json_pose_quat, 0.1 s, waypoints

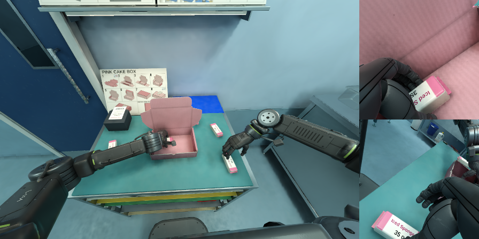R 362 -273 961, -17 -1 -98, -8 100 0, 58, tips 12 4 105, 18 75 106, 4 75 105, -10 75 102, -23 76 91. L 510 32 891, 8 -17 -98, -100 1 -8, 46, tips 12 -10 105, 18 -68 105, 3 -68 105, -10 -69 102, -23 -71 92. Base. Head -5 46. Camera 134 -9 1451, 69 -6 -72, -9 -100 0
{"right": {"position": [0.362, -0.273, 0.961], "rotation": [0.087, 0.038, -0.995, 0.003], "gripper": 0.058, "thumb": [0.012, 0.004, 0.105], "index": [0.018, 0.075, 0.106], "middle": [0.004, 0.075, 0.105], "ring": [-0.010, 0.075, 0.102], "little": [-0.023, 0.076, 0.091]}, "left": {"position": [0.510, 0.032, 0.891], "rotation": [0.033, 0.697, -0.710, 0.090], "gripper": 0.046, "thumb": [0.012, -0.010, 0.105], "index": [0.018, -0.068, 0.105], "middle": [0.003, -0.068, 0.105], "ring": [-0.010, -0.069, 0.102], "little": [-0.023, -0.071, 0.092]}, "base": [0.000, 0.000, 0.000], "head": [-0.089, 0.804]}

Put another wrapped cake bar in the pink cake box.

{"right": {"position": [0.362, -0.272, 0.961], "rotation": [0.087, 0.038, -0.995, 0.004], "index": [0.018, 0.075, 0.105], "middle": [0.004, 0.074, 0.105], "little": [-0.023, 0.077, 0.091]}, "left": {"position": [0.509, 0.033, 0.892], "thumb": [0.012, -0.009, 0.105]}, "head": [-0.092, 0.803]}
